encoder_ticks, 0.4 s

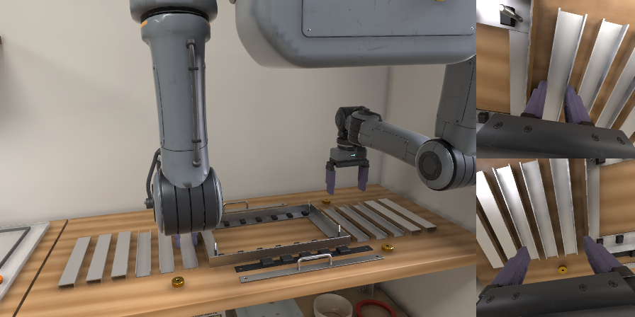R joints -1 1 -3 101 5 -100 -4, 428 -237 98, 0 0 -100, -4 100 0, 94. L joints -10 0 4 98 -17 -88 16, 366 248 19, 0 0 -100, -5 100 0, 33. Torso joints 728. Base. Camera -473 260 458, 95 -18 -26, -19 -98 -3
2040,2057,2016,3199,2103,906,1997,94,1931,2047,2089,3165,1860,1047,2227,33,728,0,0,2048

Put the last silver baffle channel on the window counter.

2040,2057,2016,3199,2103,906,1998,94,1933,2050,2085,3155,1860,1054,2226,48,728,0,0,2048
